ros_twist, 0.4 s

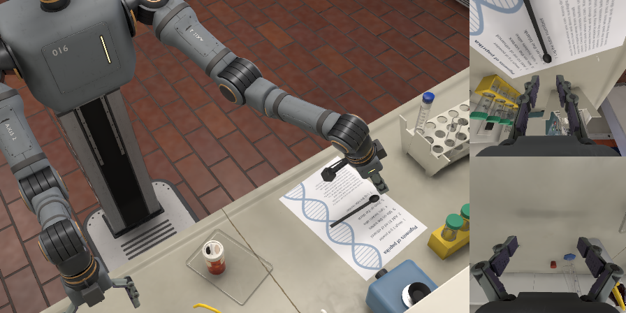R 642 -217 1016, 27 0 -96, 0 100 0, 106. L 669 461 974, 11 39 -91, -96 26 0, 33. Camera 1173 -160 2029, -56 28 -78, 53 84 -8

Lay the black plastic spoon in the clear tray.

right_twist: {linear: {x: 0.000, y: 0.000, z: 0.000}, angular: {x: 0.00, y: 0.00, z: 0.00}}
right_gripper: {position: 0.106}
left_twist: {linear: {x: -0.004, y: -0.005, z: -0.111}, angular: {x: 0.00, y: 0.01, z: 0.04}}
left_gripper: {position: 0.033}
